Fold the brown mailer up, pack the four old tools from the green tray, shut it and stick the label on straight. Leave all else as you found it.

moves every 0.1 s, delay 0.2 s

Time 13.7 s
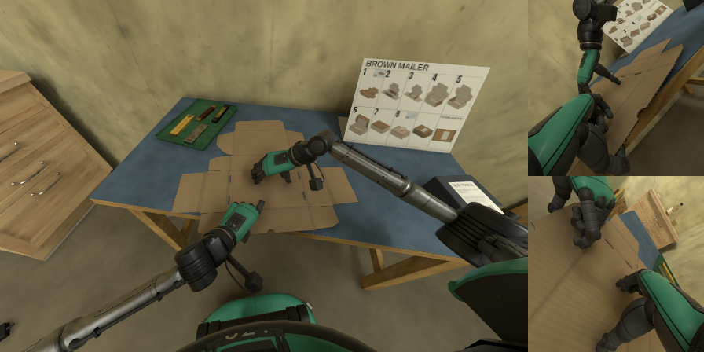C551 R505615338498597523400497501095t513489623i520601626m504599625r488603622l472601604e593573276 L491616303517593534457538418028t516483607i516423607m506457574r490460566l479461560e397589226 E491543

Rt503505502i501499500 L493475521499481500500
L491478524499482501500t500495499i501504500m500500499r500500499l500500499e526511518
Rt503504501i502500500 L490482528497485501500t500490498i501509498m500500497r500500497l501500497e523507523
Rt503509503i501498501m500501501 L489492532492491502500t500482495i502515495
Rt503508503i502499501 L488501535487496502500t500480494i502515494m500500497r500500497l501499497
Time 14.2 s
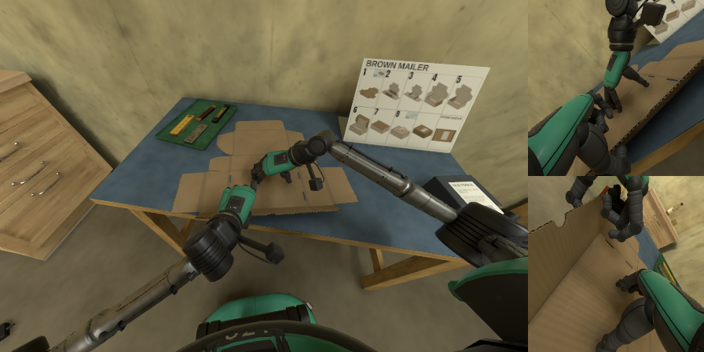C551 R505615339498597523400498501096t512488623i519600626m504599625r488603622l472601604e593573276 L488604310507593537483538409029t517485608i516424607m506457574r490460566l478461560e409596230 E491543

Rt503507502i502499500m500502500 L489508534483499502500t500480493i502512495m500500497r500500497l501500497
Rt503507502m500501500 L491512531481500502500t500487496i501506498m500500497r500500497l500500498
Rt503512503i501496501m500500501 L494516527481500502500t500493499i501505501m500500497r500500497l500500498
Rt503509503i501498501m500501501 L496517524482500502500t500494499i500504502m500500497r500499497l500500498
R503521502t503507503i501499501 L498513516488500501500t499512505i498490506m500500506r500500505l500500504
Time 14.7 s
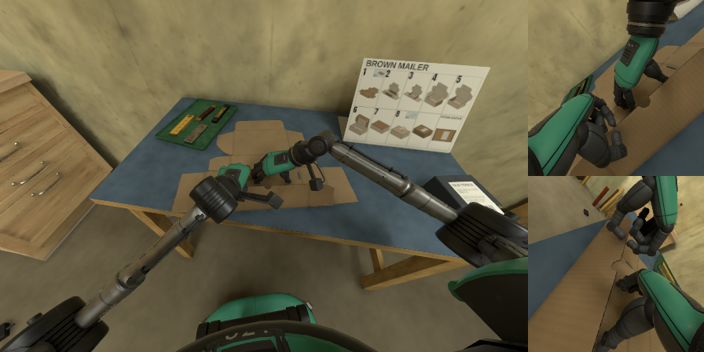C551 R505616339497597523400497501095t512489623i519601626m504599625r488603622l472601604e593573276 L483604323502599517490517402000t518464602i519443601m506457569r490460561l479461555e417595244 E491543

Rt503506502 Lt498513505i497487506
Rt503505501i502499500m500501500 L498507505498500500500t498513505i498489504
Rt503504501m501501500 Lt498509504i499497501l500500502
Rt503503502 Lt499504502r500500501
Li500501500
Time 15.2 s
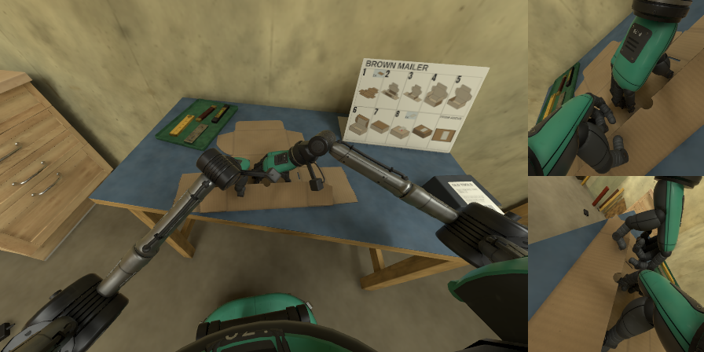C551 R505616339497597523400497501096t512490623i519603625m504600625r488603622l472601604e593573276 L482607328500600501490501401013t517474606i517433608m506457574r490460565l479461558e421594251 E491543

Rt503502502i501498501 L499499502t499508501i499493500
Rm500502500 L499489501t497512501i499490499
L502486490t496511500
Rt503505502m500501501 L505492473502500500500t497506499
Rt503510503i501496501m500499500 L509502457503501500500t500502499e489508476
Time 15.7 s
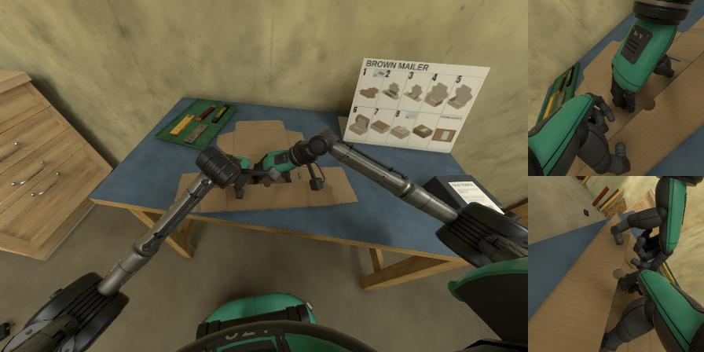C551 R505615339498597523400498501096t512489623i519602625m504601625r488603622l472601604e593573276 L482605327500600500490500401027t516485608i517428608m506457574r490460566l478461559e422593252 E491543

L510506451503501500500t501499498
Rt503514504i501494502m500498501 L510507449503500500500t502496498
Rt503511503i502495502m500499501 L511507449503500500500t502495499
Rt503508502i502496501 L509506460t502496499
Rt503507502i502497501m500500501 L504504480
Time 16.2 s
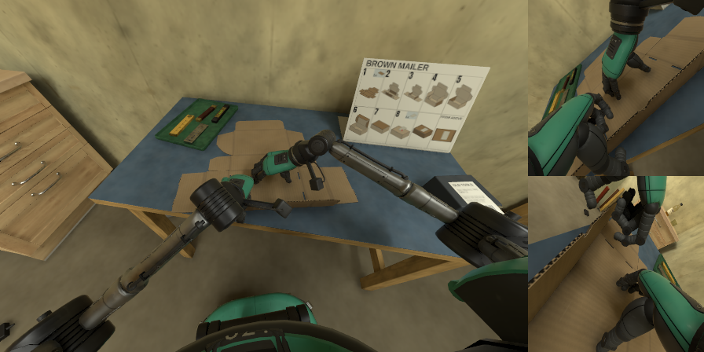C551 R505615339498597522400497501096t512490623i519603625m504601625r488603622l472601604e593573276 L486604307500600506490506401031t515487608i516424607m506457574r490460566l478461559e418597241 E491543

Rt503509503m500500501 L501503496499500500500t500499500i500500501
Rt503515504i501495502m500499501
Rt503513503i501496501
Rt503516504i501493502m500498501
Rt503512503i501495501m500499500
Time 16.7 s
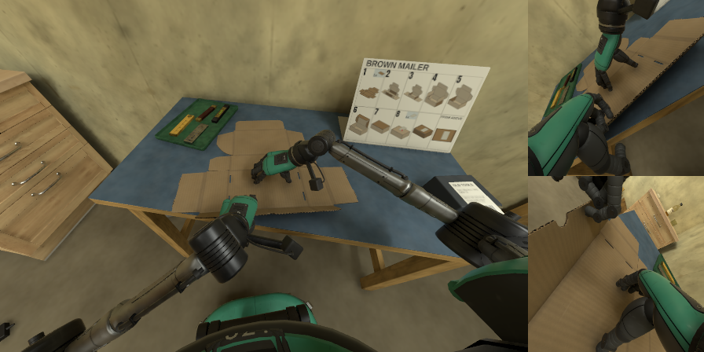C551 R505615339498597523400497501096t512489623i520602625m504600625r488603622l472601604e593573276 L488606296500600508490508401028t516483607i516423608m506457574r490460566l478461559e416598234 E491543

L500502505
Rt503516504i501493502m500498501 L501503506
Rt503518504m500498501
Rt503524504i501490502m500496501 L500502504
Rt503519504i501492502m500497501
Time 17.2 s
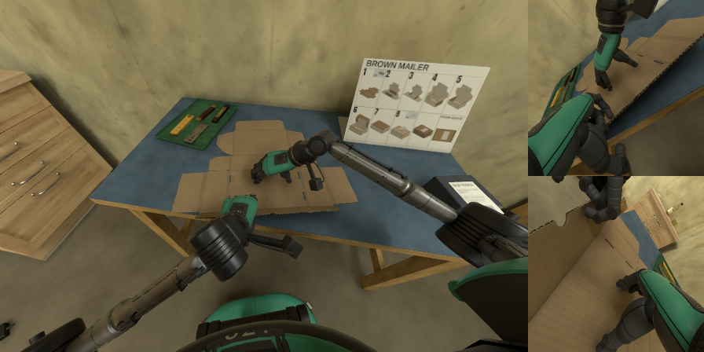C551 R505615339498597523400498501096t512489623i519601626m504600625r488603622l472601604e593573276 L488606296500600508490508401028t516483607i516423608m506457574r490460566l478461559e417598235 E491543

Rt503516504i501493502m500498501
Rt503519504i501493502m500497501
Rt503522504i501491502m500496501 L500504503
Rt503516504i501493502m500498501 L500511503
Rt503512503i502495501 L500517502500500500500
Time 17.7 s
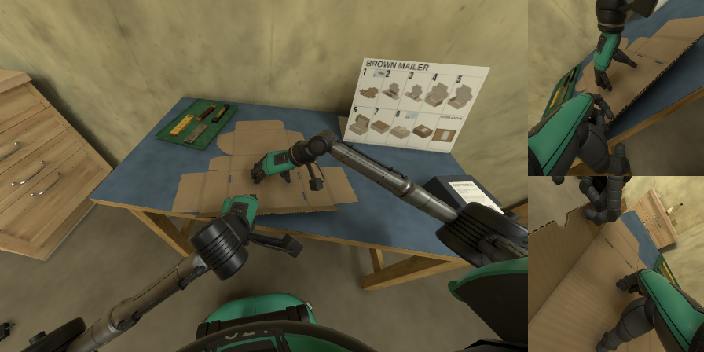C551 R505615339498597523400498501096t512490623i519601626m504600625r488603622l472601604e593573276 L488606296500600508490508401028t516483607i516423608m506457574r490460566l478461559e417598235 E491543

Rt503510502i502496501m500499500 L500520502i500500499
Rt503508503i502497501 L500520502
Rt503508502i502499500m500501500 L500520502500501499500
Rt503512503i501497501m500500501 L501517502e493498495
L500511502i500500501
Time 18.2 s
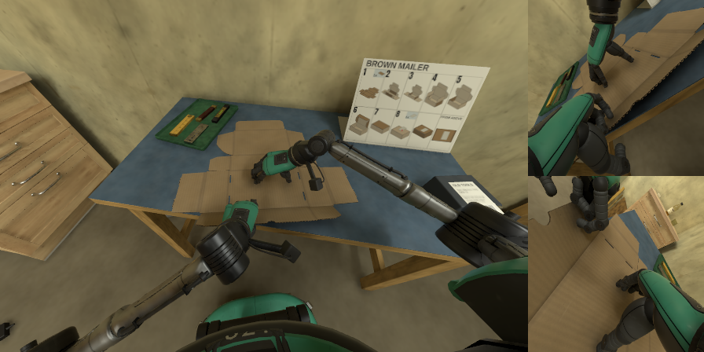C551 R505615339498597523400498501096t512489623i519601626m504600625r488603622l472601604e593573276 L488613296500600509490509401028t516483607i516423607m506457573r490460566l478461559e415598232 E491543

Rt503509503i502498501
Rt503507502m500501500 Li500500502
Rt503506502i502499500 Li500499502
Rt503505501
Rt503504501i502500500 L500503503500501500500
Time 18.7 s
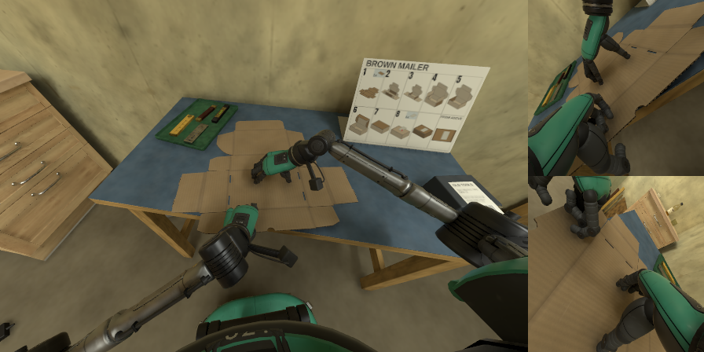C551 R505615339498597523400498501096t512490623i519601626m504600625r488603622l472601604e593573276 L488617296501600509489509401027t516483607i516424607m506457574r490460566l478461559e413598230 E491543

Rt503508503i502498501m500500501 L502506501507511498500
Rt503514504i501496501m500499501 L505509499515523495500i499498501
Rt503511503i501497501m500500501 L506511499519529494500
Rt503508502i502497501 L505511501519528494500
Rt503506502i502497501 L503509510512519495500
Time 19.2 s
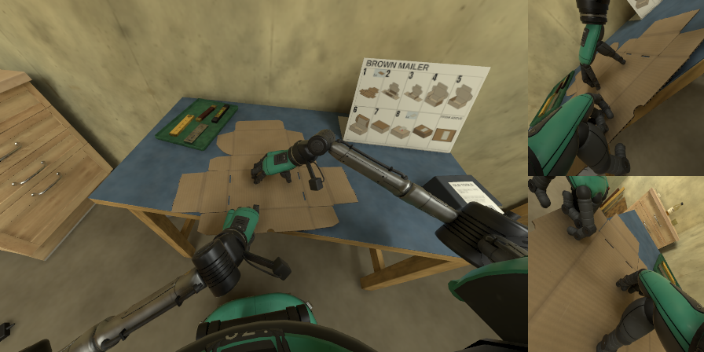C551 R505615339498597523400498501096t512490623i519602625m504601625r488603622l472601604e592573276 L489618296506598518476519405028t516483607i516423608m506457574r490460566l478461559e405595227 E491543

Rt503507502 L500505519i500501500
Rt503508502 L499498523
Rt503509502i501497501 L498493520500498500500i500501500
Rt503511503i501496501m500499500 L498484515500493500500i500501499e506503510
Rt503508502i501497501 L497476512499488500500
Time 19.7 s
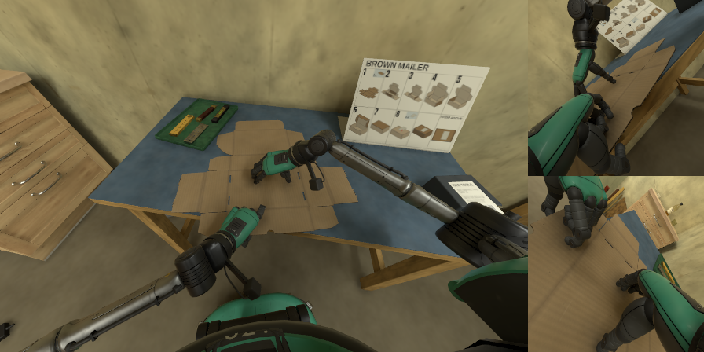C551 R505615339498597523400498501096t512490623i519602625m504601625r488603622l472601604e593573276 L491620301519593532454538420028t516483607i516423608m506457574r490460566l478461559e395588227 E491543

Rt503507502m500500501 L496472513499483500500
Rt503505502i502498501 L494474517499481500500
L492476522500479500500
Rt503504501i502499500m500501500 L490479526499480501500t500499499i500502500
L489487532495486501500t500496499
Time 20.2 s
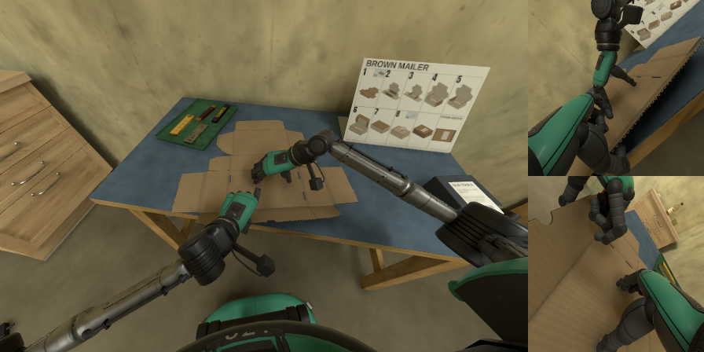C551 R505615339498597523400498501096t512489623i519602625m504600625r488603622l472601604e593573276 L489609307512593535472537412028t516483607i516424607m506457574r490460566l478461559e402592231 E491543

Rt503508502i501498500 L488497536489493502500t500489497i501508498m500500498r500499498l501500499
Rt503511503i501497501m500500501 L488506537484498502500t500482495i502514495m500500497r500500497l501500497
Rt503509503i502498501 L490511534481500502500t501479494i503516493m500500497e512492534
Rt503507503i502499501m500501501 L493515531480500502500t500486496i501509496m500500497r500500497l501500497
Rt503506502 L496518527480500502500t500493499i500505500m500500497r500500497l500500498
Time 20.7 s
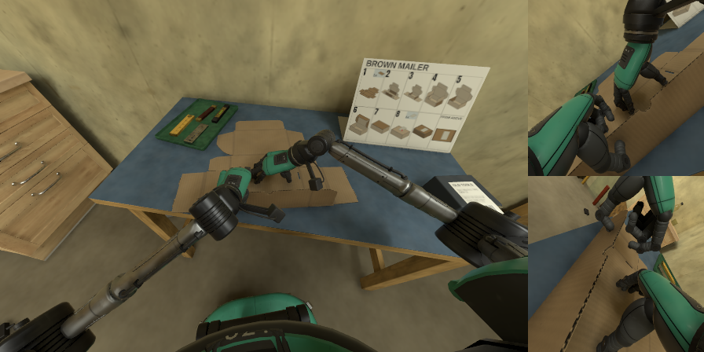C551 R505615339498597523400498501096t512489623i519601626m504600625r488603622l472601604e593573276 L484603321503597525490525404017t517477605i517432605m506457572r490460564l479461558e413595242 E491543

Rt503509503i502497501m500500501 L499514518486500501500t501496501i500501503m500500497r500500497l500500498
Rt503514504i501494502m500498501 L499508510t500498502i499499504m500500497r499499498l500499499
Rt503513503i502495501 Lt499505504i498492505m500499504r500500505l500500504
R502522502t504510503i502496501m500499501 Lt499507505m500498505r500500505
R502523502t504507502i502497501m501500500 Lt499509505i499495502m500500506
